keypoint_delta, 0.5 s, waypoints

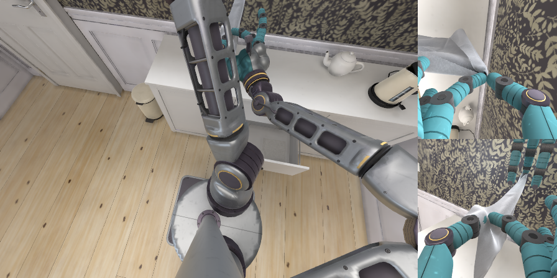R 91 473 638, -28 3 96, 94 -18 28, 0, tips 0 -13 233, 37 124 232, 0 13 235, -37 124 232. L 153 353 920, 11 93 34, 7 -35 94, 0, tips 0 13 232, 37 -124 232, 0 -14 236, -37 -124 232. Camera 1738, 0 93 37, 100 0 0

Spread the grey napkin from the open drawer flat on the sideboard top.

R440459542502563489502569489t500516493i500500500m500477489r500500500 L440546552496495511491500503t500487495m500521491
